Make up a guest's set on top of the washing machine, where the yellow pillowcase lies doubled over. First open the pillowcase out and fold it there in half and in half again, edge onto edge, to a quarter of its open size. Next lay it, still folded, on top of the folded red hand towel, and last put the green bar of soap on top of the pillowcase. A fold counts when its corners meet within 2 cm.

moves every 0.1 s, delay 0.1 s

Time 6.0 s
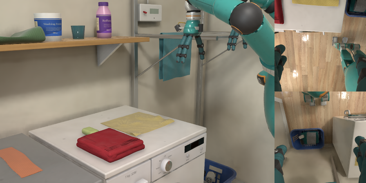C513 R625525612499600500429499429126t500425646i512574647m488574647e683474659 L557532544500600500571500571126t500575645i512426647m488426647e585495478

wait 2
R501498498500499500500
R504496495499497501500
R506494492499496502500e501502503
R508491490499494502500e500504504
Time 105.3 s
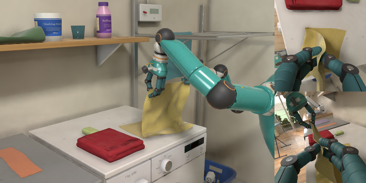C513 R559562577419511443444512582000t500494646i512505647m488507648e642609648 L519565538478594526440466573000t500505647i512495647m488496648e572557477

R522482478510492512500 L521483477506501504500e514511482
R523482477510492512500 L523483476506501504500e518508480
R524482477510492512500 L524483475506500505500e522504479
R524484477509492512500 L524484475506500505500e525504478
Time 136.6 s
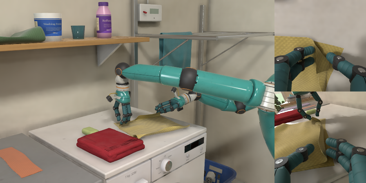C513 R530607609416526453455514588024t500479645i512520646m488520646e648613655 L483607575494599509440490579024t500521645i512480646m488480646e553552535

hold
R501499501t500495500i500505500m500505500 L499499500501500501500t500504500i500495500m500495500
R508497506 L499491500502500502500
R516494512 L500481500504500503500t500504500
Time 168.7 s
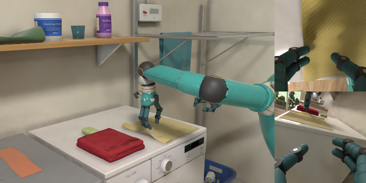C513 R586607631417511446445466577045t500468645i512530646m488530646e703622685 L515601552510599510569485571040t500529645i512473646m488472646e563549494

L469499539e484484553
L469499539
L471500538
L475501532
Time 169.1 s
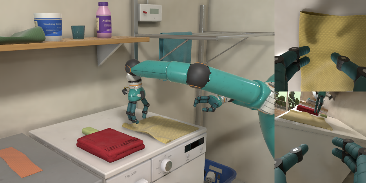C513 R586607631417511446445466577045t500468645i512530646m488530646e703622685 L502601569511599510569485571040t500529645i512473646m488472646e556544518

L481506523
L490510512501500501500
L497513505
L500512501
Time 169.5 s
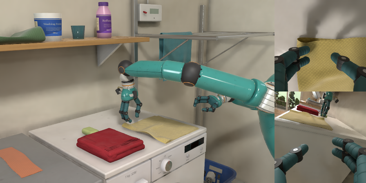C513 R586607631417511445445466577045t500468645i512530646m488530646e703622685 L496605575510599511570485570040t500529645i512473646m488472646e554546530

L501509500
L501507501
L501507501
hold
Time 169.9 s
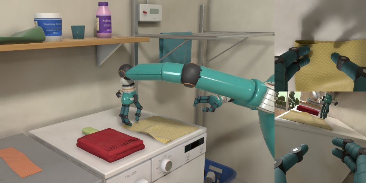C513 R586607631417511445445466577045t500468645i512530646m488530646e703622685 L497609576510599511569485570040t500529645i512473646m488472646e554547529

hold
L500500500
hold
L500499500t500505500i500495500m500495500
L500489499t500513500i500486500m500487500
L502480499t500521500i500479500m500479500
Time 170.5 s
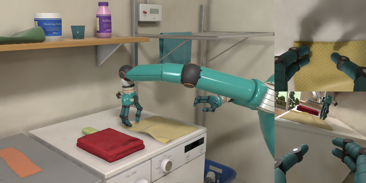C513 R586607631417511445445466577045t500468645i512530646m488530646e703622685 L497609576510599511569485570045t500532645i512470646m488470646e554546529

L505480501499497500500t500525500i500475500m500475500
L508485503499493500500t500521500i500476500m500477500
L513492506498488500500t500515500
L517497508498484500500
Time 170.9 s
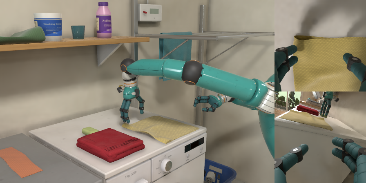C513 R586607631417511445445466577045t500468645i512530646m488530646e703622685 L499601576509599511564486575100t500559646i512441647m488442647e556543526

L518500510498483500500
L518500510497482500500e501498492
L518501511497482500500m500499500
L518500511498482500500
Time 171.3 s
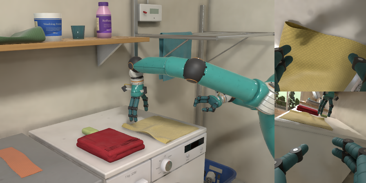C513 R586607631417511445445466577045t500468645i512530646m488530646e703622685 L507601581506599509542489590109t500564646i512437647m488438647e556541522

L518500511498482500500
L518500510498483500500
L518500511498483500500
L518500510498482500500
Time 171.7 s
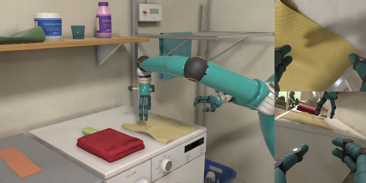C513 R586607631417511445445466577045t500468645i512530646m488530646e703622685 L515601585504600507517492598110t500564645i512437647m488437647e557539521

L519500510498482500500
L518500510498482500500
L518500511498482500500
L518500511498483500500
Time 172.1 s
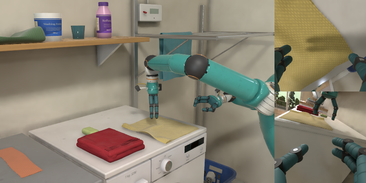C513 R586607631417511445445466577045t500468645i512530646m488530646e703622685 L523601590502600505490495599110t500564645i512437647m488437647e558537522

L518500511497483500500
L518500511497482500500
L518501511498482500500e501497507
L517501510498483500500e501498506
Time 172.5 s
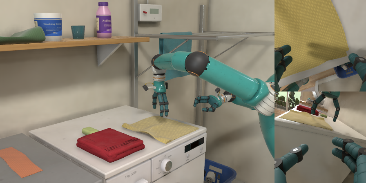C513 R586607631417511445445466577045t500468645i512530646m488530646e703622685 L531601595501600501464499593110t500564645i512437647m488437647e559534525

L515504508498486500500
L511509507499489500500
L506514504
L502517501500498500500
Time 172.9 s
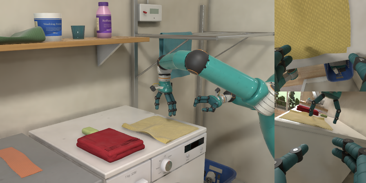C513 R586607631417511445445466577045t500468645i512530646m488530646e703622685 L537604598501600499447501585110t500564645i512437647m488437647e559534528

L500512500
hold
hold
hold
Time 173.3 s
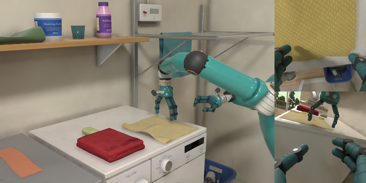C513 R586607631417511445445466577045t500468645i512530646m488530646e703622685 L537608598501600499446501584110t500564645i512437647m488437647e559535528

L500504499
L500508498
L500509498
L500507499
L501504500
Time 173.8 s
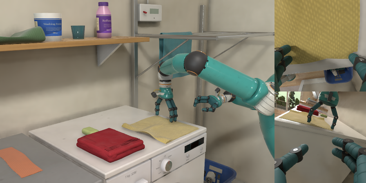C513 R586607631417511445445466577045t500468645i512530646m488530646e703622685 L537611598501600499446501584110t500564645i512437647m488437647e559535528

hold
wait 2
L500501500
L500501500499500499500t500502500i500497500m500497500
L500501499t500503500m500496500
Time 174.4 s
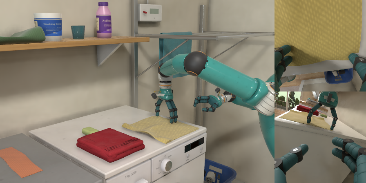C513 R586607631417511445445466577045t500468645i512530646m488530646e703622685 L537611598501600499447501585111t500565645i512437647m488437647e559535529

L501501498t500505500i500496500m500495500
L502501497t500505500i500497500
L502501497t500504500
Lt500503500
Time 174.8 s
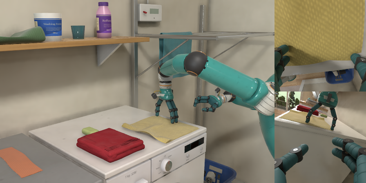C513 R586607631417511445445466577045t500468645i512530646m488530646e703622685 L538611597501600499447502584121t500570645i512432647m488431647e559535527

Lt500501500
hold
Lt500499500
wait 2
L500502500500500500500t500498500
L500502500501500501500
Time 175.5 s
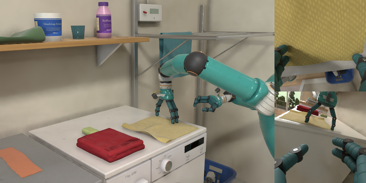C513 R586607631417511445445466577045t500468645i512530646m488530646e703622685 L538611597501600499446501584123t500572645i512431647m488431647e559535527

Lt500498501
Lt500501501i500497500m500498500
L500502499
L501502498t500504500i500496500m500496500
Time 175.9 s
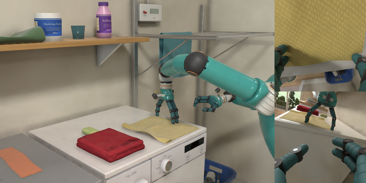C513 R586607631417511445445466577045t500468645i512530646m488530646e703622685 L538611596501600500446501584125t500571646i512429647m488429646e559535527

L501502497t500504500i500497500m500495500
L501502497t500504500m500495500
L501502498t500503499
Lm500498499
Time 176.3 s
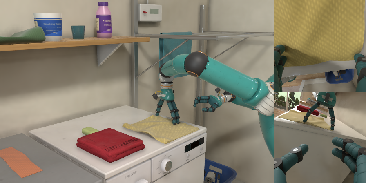C513 R586607631417511445445466577045t500468645i512530646m488530646e703622685 L539611596501600500447501585126t500576646i512426646m488425647e559535526

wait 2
Lt500499500
Lm500499500
L500497499
L500489499
L499483497i500501500m500502500
